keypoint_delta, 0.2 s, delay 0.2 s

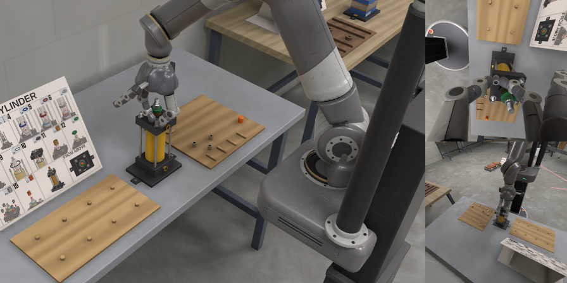R -72 880 1213, 1 100 0, -82 1 57, 11, tips 0 -18 176, 30 120 161, 0 16 178, -30 120 161. Base. Camera 1101, 6 62 79, 100 -10 0

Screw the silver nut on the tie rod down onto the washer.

R499500499513501525490501475t500496500i500496502m500503500r500502498 B500500500
